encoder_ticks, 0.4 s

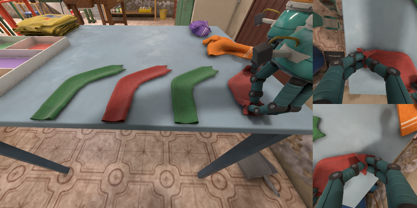R joints 84 65 -94 85 -84 65 -84, 506 -320 21, 0 0 -100, 50 -86 0, 1, tips 0 -8 143, 12 9 144, -12 10 144. L joints 110 -12 -104 53 -66 64 79, 355 -230 22, 0 0 -100, 100 -4 0, 0, tips 0 8 143, 12 -9 144, -12 -9 145. Torso joints 482. Base. Head 0 49. Camera 187 0 215, 66 0 -75, 0 -100 0
3008,2788,979,3013,1095,2786,1087,1,0,-8,143,12,9,144,-12,10,144,3305,1915,869,2655,1293,2780,2943,0,0,8,143,12,-9,144,-12,-9,145,482,0,0,2048,2047,2603

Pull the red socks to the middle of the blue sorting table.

3052,2795,997,3047,1108,2836,1121,0,0,-7,142,12,9,144,-12,9,144,3359,1997,890,2776,1302,2785,2982,0,0,6,142,12,-7,145,-12,-7,144,483,0,0,2048,2047,2604
